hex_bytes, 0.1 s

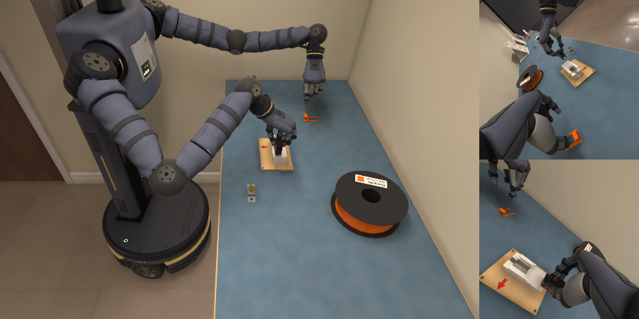R 130 617 725, 0 100 0, 100 0 4, 14, tips 15 32 124, 23 61 126, 7 61 125, -10 42 56, -22 41 51. L 258 617 994, 0 100 0, 10 0 100, 28, tips 15 -17 124, 15 -76 125, 6 -43 74, -10 -40 66, -22 -39 59. Base. Camera 729, 1 69 72, 100 -1 0

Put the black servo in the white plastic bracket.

8E3822806801800824FFB800800800800800800800800800800800800800800800800800800800800800B65800800800800800800800800800800800800800800800800800800
